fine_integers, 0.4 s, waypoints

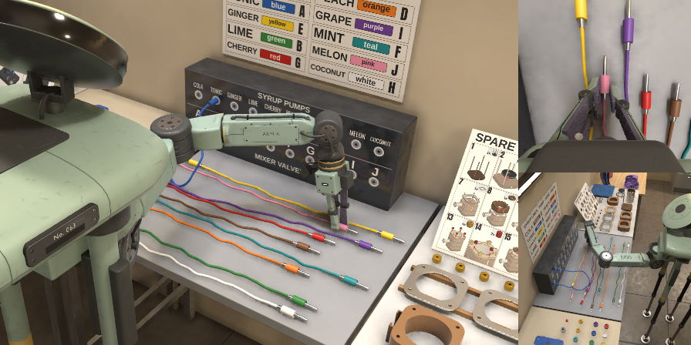R 761 -247 23, 0 -22 -98, -100 0 0, 15. Base. Camera -423 -712 923, 73 43 -52, 53 -85 4
76066,-24698,2261,21024,-21015,2292,1462,0,0,0

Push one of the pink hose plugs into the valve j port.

74097,-29710,6650,21470,-20590,2346,0,9,2,0
